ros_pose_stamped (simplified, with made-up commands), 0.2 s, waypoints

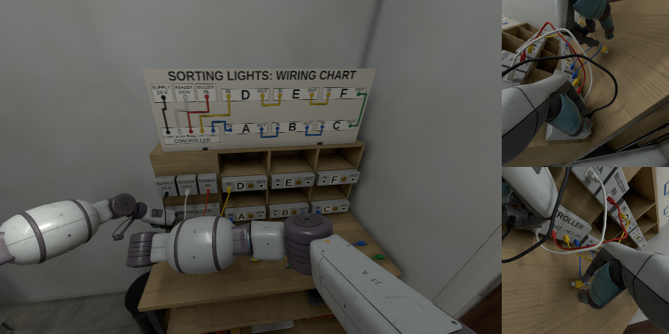R 624 200 58, 10 -23 -97, 83 -52 21, 11, tips 22 36 153, 23 80 155, 8 55 93. L 763 365 55, 46 7 -88, -17 99 -1, 0, tips 22 -45 153, 25 -71 154, 8 -56 78. Base. Head 0 29. Camera 155 -1 695, 88 0 -48, 0 -100 0
right_pose: {position: {x: 0.6236, y: 0.1995, z: 0.0581}, orientation: {x: 0.871, y: 0.475, z: -0.012, w: 0.127}}
right_gripper: {position: 0.0112}
right_thumb: {thumb_x: 0.0217, thumb_y: 0.0358, thumb_z: 0.1527}
right_index: {index_x: 0.0231, index_y: 0.0800, index_z: 0.1551}
right_middle: {middle_x: 0.0082, middle_y: 0.0548, middle_z: 0.0931}
left_pose: {position: {x: 0.7631, y: 0.3654, z: 0.0550}, orientation: {x: -0.083, y: 0.967, z: 0.017, w: 0.239}}
left_gripper: {position: 0.0000}
left_thumb: {thumb_x: 0.0222, thumb_y: -0.0449, thumb_z: 0.1533}
left_index: {index_x: 0.0245, index_y: -0.0710, index_z: 0.1539}
left_middle: {middle_x: 0.0085, middle_y: -0.0556, middle_z: 0.0784}
base: {forward: 0.0000, left: 0.0000, turn_left: 0.000}
head: {pan: -0.001, tilt: 0.501}

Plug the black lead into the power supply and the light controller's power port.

right_pose: {position: {x: 0.6246, y: 0.1998, z: 0.0567}, orientation: {x: 0.869, y: 0.479, z: -0.012, w: 0.127}}
right_gripper: {position: 0.0120}
right_thumb: {thumb_x: 0.0218, thumb_y: 0.0351, thumb_z: 0.1526}
right_index: {index_x: 0.0229, index_y: 0.0802, index_z: 0.1551}
right_middle: {middle_x: 0.0082, middle_y: 0.0547, middle_z: 0.0929}
left_pose: {position: {x: 0.7690, y: 0.3673, z: 0.0539}, orientation: {x: -0.077, y: 0.967, z: 0.016, w: 0.242}}
left_gripper: {position: 0.0008}
left_thumb: {thumb_x: 0.0246, thumb_y: -0.0623, thumb_z: 0.1479}
left_index: {index_x: 0.0268, index_y: -0.0545, index_z: 0.1484}
base: {forward: -0.0002, left: -0.0003, turn_left: 0.000}
